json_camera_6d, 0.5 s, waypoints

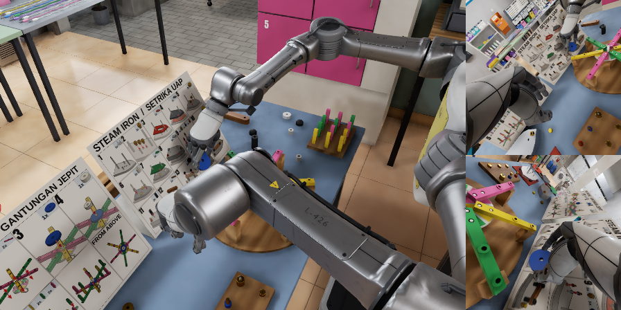R -88 13 1058, -17 70 69, -51 54 -67, 33, tips 13 16 134, 17 81 135, 7 48 70, -11 45 63. L -79 154 679, 2 75 66, 61 51 -61, 32, tips 15 -27 134, 25 -75 135, 7 -75 135, -11 -44 71. Base. Camera 804, -2 -76 -66
{"right": {"position": [-0.088, 0.013, 1.058], "rotation": [0.845, 0.467, -0.260, -0.505, 0.540, -0.673], "gripper": 0.033, "thumb": [0.013, 0.016, 0.134], "index": [0.017, 0.081, 0.135], "middle": [0.007, 0.048, 0.070], "ring": [-0.011, 0.045, 0.063]}, "left": {"position": [-0.079, 0.154, 0.679], "rotation": [0.794, -0.411, 0.448, 0.608, 0.512, -0.607], "gripper": 0.032, "thumb": [0.015, -0.027, 0.134], "index": [0.025, -0.075, 0.135], "middle": [0.007, -0.075, 0.135], "ring": [-0.011, -0.044, 0.071]}, "base": [0.000, 0.000, 0.000]}

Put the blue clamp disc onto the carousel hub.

{"right": {"position": [-0.056, -0.011, 1.012], "rotation": [0.770, 0.381, -0.512, -0.637, 0.488, -0.597], "gripper": 0.018, "thumb": [0.014, 0.023, 0.133], "index": [0.017, 0.074, 0.134], "middle": [0.007, 0.048, 0.070], "ring": [-0.011, 0.045, 0.063]}, "left": {"position": [-0.079, 0.154, 0.679], "rotation": [0.792, -0.415, 0.447, 0.610, 0.511, -0.606], "gripper": 0.033, "thumb": [0.014, -0.026, 0.134], "index": [0.025, -0.074, 0.135], "middle": [0.007, -0.076, 0.135], "ring": [-0.011, -0.044, 0.071]}, "base": [0.000, 0.000, 0.000]}
